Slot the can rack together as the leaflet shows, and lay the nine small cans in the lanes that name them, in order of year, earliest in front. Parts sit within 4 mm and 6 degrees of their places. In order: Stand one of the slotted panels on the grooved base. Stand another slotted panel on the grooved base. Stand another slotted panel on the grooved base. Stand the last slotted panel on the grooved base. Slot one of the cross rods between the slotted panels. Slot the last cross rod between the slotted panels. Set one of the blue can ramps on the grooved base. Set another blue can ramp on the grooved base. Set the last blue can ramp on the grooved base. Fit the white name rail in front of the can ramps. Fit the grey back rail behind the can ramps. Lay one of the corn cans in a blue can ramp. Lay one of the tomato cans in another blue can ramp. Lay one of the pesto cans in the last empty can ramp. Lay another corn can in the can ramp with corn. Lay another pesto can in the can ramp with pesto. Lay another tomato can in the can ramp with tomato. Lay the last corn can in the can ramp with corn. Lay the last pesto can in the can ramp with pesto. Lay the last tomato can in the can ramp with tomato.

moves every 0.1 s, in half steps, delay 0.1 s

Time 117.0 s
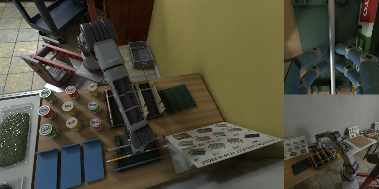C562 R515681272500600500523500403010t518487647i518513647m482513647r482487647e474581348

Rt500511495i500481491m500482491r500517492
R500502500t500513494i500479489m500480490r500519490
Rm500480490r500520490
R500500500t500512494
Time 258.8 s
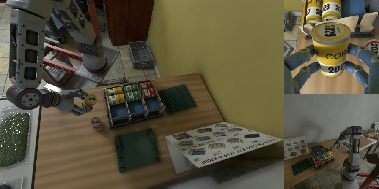C562 R451655317549583527530513406047t518468646i518531646m482530646r482469646e431555378

R561478501496492537500
R562480499496492537500
R562482499499494538500
R561484501499494538500
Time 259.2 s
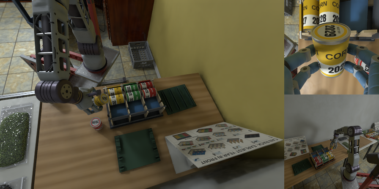C562 R465651317519594527530521407047t518468646i518531646m482530646r482469646e442552385

R561488503498494536500
R563494502498494536500
R563502502498492536500
R561508501498492536500
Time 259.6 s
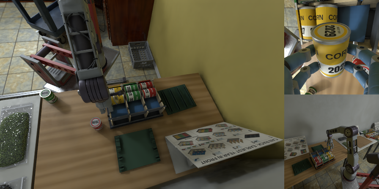C562 R477650318491596526528527408047t518468646i518531646m482530646r482469646e451554383

R554508501496494530500
R544506502498496523500
R525502501500498513500
hold
